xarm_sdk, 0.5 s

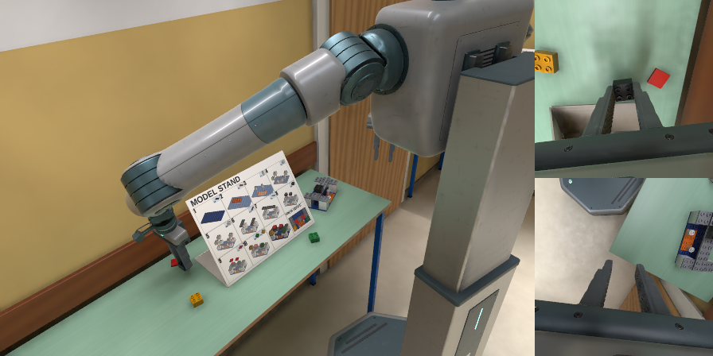R 362 -199 209, 0 0 -100, 83 56 0, 39. L 445 581 46, 5 -13 -99, 94 34 0, 30. Base. Camera -449 701 853, 76 -39 -52, -49 -86 -8
right.set_servo_cartesian([362.5, -199.0, 208.5, -179.9, 0.1, 124.1])
right.set_gripper_position(262)
left.set_servo_cartesian([445.4, 580.7, 46.1, 179.9, 7.8, 110.0])
left.set_gripper_position(202)
base.move(0.0, 0.0, 0.0)

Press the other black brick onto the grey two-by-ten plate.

right.set_servo_cartesian([361.8, -199.5, 208.7, -180.0, 0.0, 124.1])
right.set_gripper_position(258)
left.set_servo_cartesian([446.1, 579.1, 186.9, 180.2, 8.1, 110.0])
left.set_gripper_position(3)
base.move(0.1, -0.1, 0.0)
